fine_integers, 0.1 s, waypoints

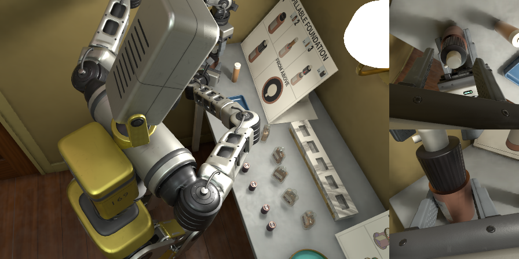R 531 246 38, 86 45 -26, 46 -89 0, 45. L 528 244 123, 0 0 -100, -6 -100 0, 56. Base. Camera -140 -389 943, 38 40 -83, 78 -63 5
53120,24590,3773,-22209,-5426,-16988,4455,52808,24357,12279,-31397,868,-3,5645,0,0,0

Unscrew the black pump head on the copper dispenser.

53084,24547,3761,-22205,-5428,-16982,3454,52828,24366,9268,-31225,3473,4,5645,7,0,2
